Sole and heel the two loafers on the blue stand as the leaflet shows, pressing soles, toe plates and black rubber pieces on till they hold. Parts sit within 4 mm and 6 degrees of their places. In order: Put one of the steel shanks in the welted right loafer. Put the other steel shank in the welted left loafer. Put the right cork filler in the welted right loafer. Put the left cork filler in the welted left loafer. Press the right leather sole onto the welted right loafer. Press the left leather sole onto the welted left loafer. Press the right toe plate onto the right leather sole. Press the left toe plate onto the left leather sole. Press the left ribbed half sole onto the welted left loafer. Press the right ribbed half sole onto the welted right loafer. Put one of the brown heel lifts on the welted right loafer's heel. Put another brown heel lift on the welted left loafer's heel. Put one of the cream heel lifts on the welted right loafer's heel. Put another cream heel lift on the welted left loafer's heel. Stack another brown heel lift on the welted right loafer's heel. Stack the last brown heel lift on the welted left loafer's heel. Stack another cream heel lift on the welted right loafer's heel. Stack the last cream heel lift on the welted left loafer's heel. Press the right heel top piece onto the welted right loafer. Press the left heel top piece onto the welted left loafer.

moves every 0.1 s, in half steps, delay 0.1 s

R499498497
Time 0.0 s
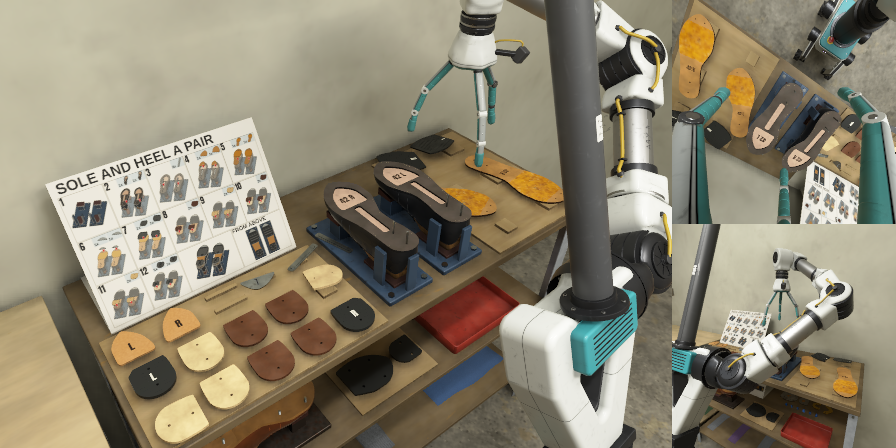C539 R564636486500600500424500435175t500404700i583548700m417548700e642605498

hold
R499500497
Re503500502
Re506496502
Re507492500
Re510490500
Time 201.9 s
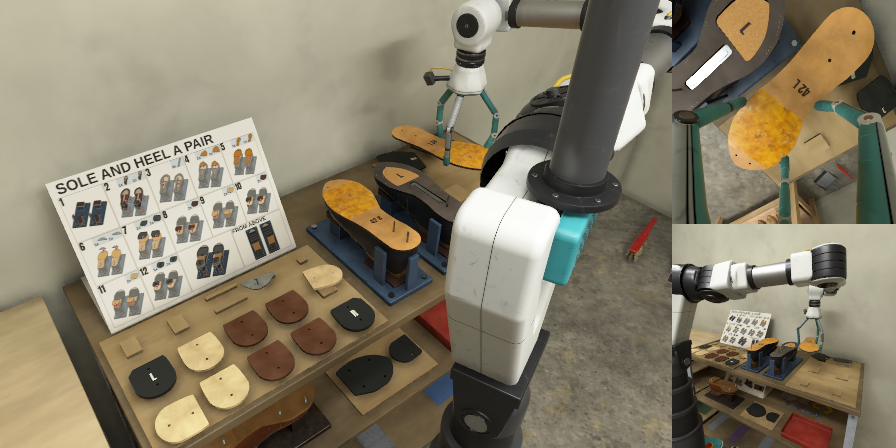C539 R574667529501600500554499584117t500430699i550529700m443535700e647581480

R495482491500572500500t499518501
R494482492500572500500t499518501m513480500
R494484489500572500500t499519501
R493484491501572502500t499519501
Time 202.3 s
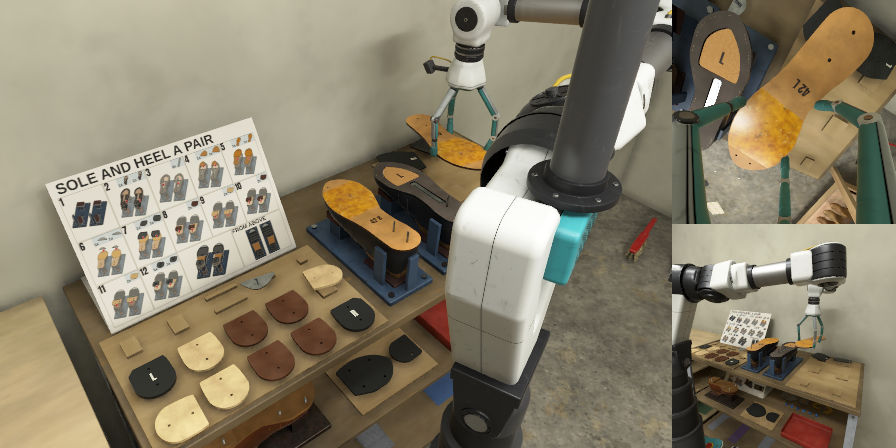C539 R573664528501600500584499554117t500430699i550529701m443535700e647580480

R491484489501572502500t499519501e502504499
R491486489501572502500t499519501
R491488489500572500500t499519501
R491490489500572500500t499519501
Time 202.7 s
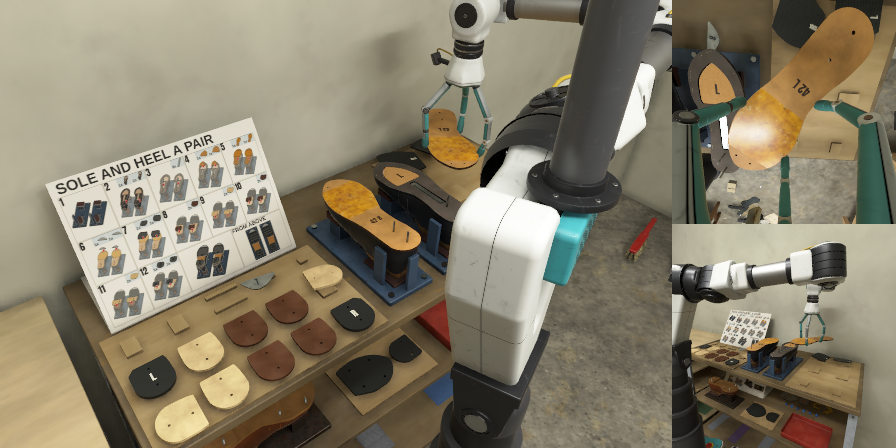C539 R572662526500600500600500508117t500430699i550529701m443535700e647580480

R490490487500572500500t499519501i501494500
R490490487500572500500t499519501
R490492487500572500500t499519501
R490494487500572500500t499519501
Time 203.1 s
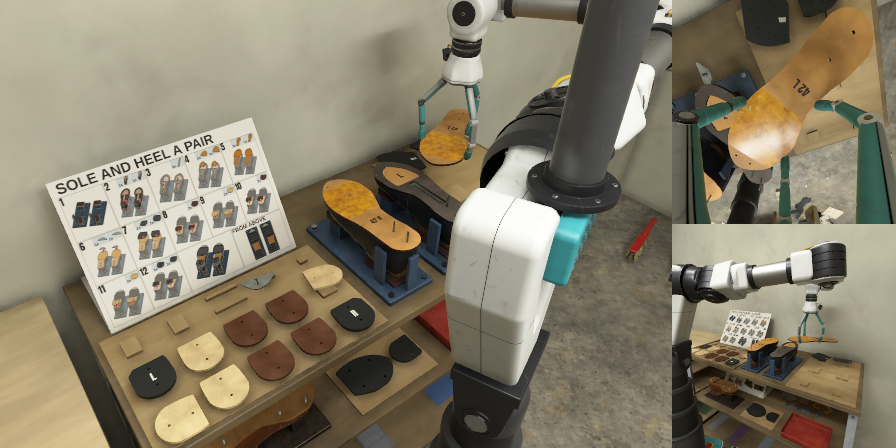C539 R570661525500600499595499470117t500430699i550529701m443535700e646580480

R490496487502572499500t499519501m513479500e500506503
R490496487502572499500t499520501m514479500
R489496486500572500500t499520501
R487496487500572500500t499520500i500493499
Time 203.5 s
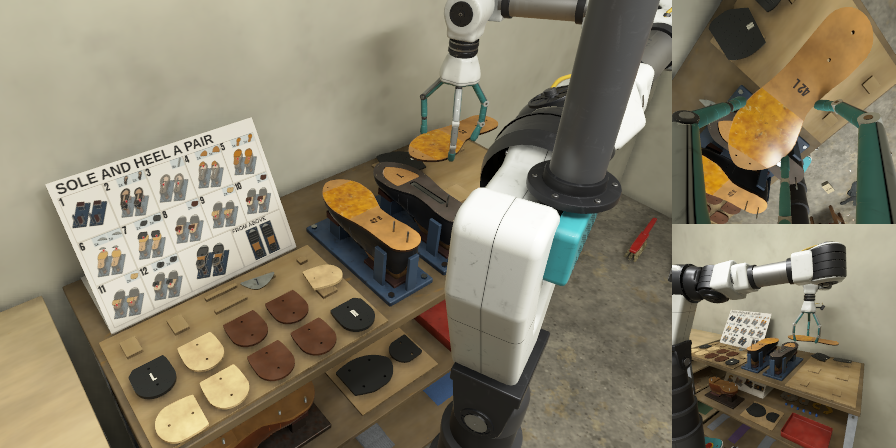C539 R568661523501600500570499429117t500430699i551529701m444535700e646580481

R487498487500572500500t499520500
R489498486500572500500t499520501
R489498486500572500500t499519501i501494500m512480500
R489498486500572500500t499518501i502495500m510482500
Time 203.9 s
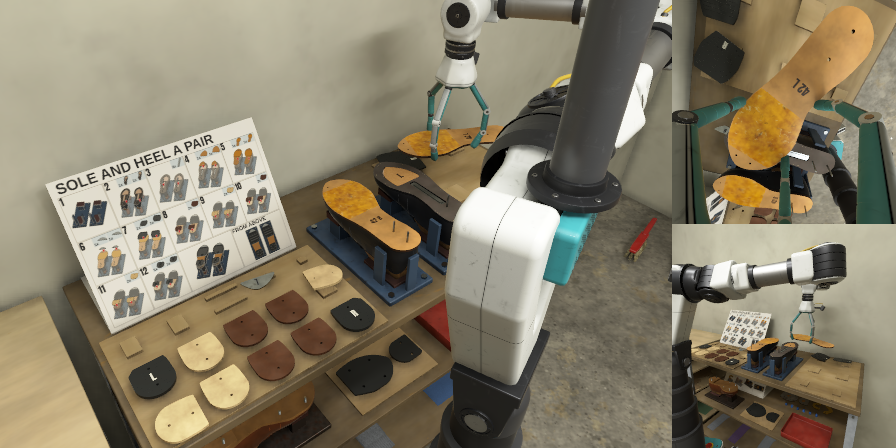C539 R566661522500600499538499408116t500430699i550528700m444535700e645580481

R489498486500572500500t499517501i503496500m509483500
R489498486500574500500t499516501m509484500e495504504
R489500486500574500500t499516501e495504504
R489502486500572500500t499517501m509483500e500508503
